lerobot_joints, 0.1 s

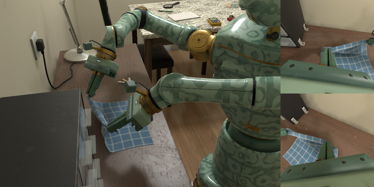R joints 68 104 -36 121 100 -61 45, 561 -464 895, 70 1 -71, 1 -100 0, 2. L joints 127 -18 -101 56 -108 40 -158, 657 -285 890, 48 -66 -58, -81 -58 -1, 2. Torso joints 92. Camera 1085 144 1388, -67 -51 -54, -58 81 -4
{"right_j1.pos": 67.7, "right_j2.pos": 103.5, "right_j3.pos": -35.8, "right_j4.pos": 121.0, "right_j5.pos": 100.1, "right_j6.pos": -61.1, "right_j7.pos": 44.8, "right_grip.pos": 2, "left_j1.pos": 126.8, "left_j2.pos": -18.1, "left_j3.pos": -100.9, "left_j4.pos": 56.0, "left_j5.pos": -107.8, "left_j6.pos": 40.3, "left_j7.pos": -158.2, "left_grip.pos": 2, "t1.pos": 92.0}

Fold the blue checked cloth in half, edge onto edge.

{"right_j1.pos": 67.5, "right_j2.pos": 104.2, "right_j3.pos": -37.7, "right_j4.pos": 122.1, "right_j5.pos": 97.9, "right_j6.pos": -58.8, "right_j7.pos": 45.4, "right_grip.pos": 3, "left_j1.pos": 126.9, "left_j2.pos": -17.8, "left_j3.pos": -101.0, "left_j4.pos": 56.7, "left_j5.pos": -108.1, "left_j6.pos": 40.2, "left_j7.pos": -157.6, "left_grip.pos": 2, "t1.pos": 92.0}
